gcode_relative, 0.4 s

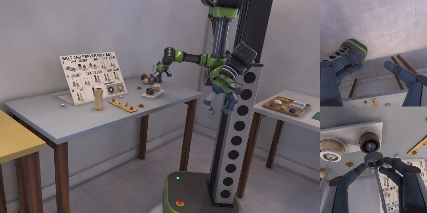R 394 -278 118, 56 -9 -82, 36 92 15, 32, tips 0 -25 145, 12 30 147, -12 18 145. L 119 553 233, 0 0 -100, 87 50 0, 42, tips 0 30 129, 12 -29 131, -12 -29 131. Base. Camera 371 1540 605, -3 -94 -35, -100 -1 9

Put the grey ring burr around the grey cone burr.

T1 G91 G1 X1.0 Y-0.6 Z-18.0 A0.0 B0.0 C0.0 S17.8
T1 M100 (thumb) 0.0 -2.8 0.2
T1 M100 (index) 0.0 1.5 0.2
T1 M100 (middle) 0.0 2.1 -0.1
T2 G91 G1 X0.0 Y0.0 Z0.0 A0.0 B0.0 C0.0 S41.7
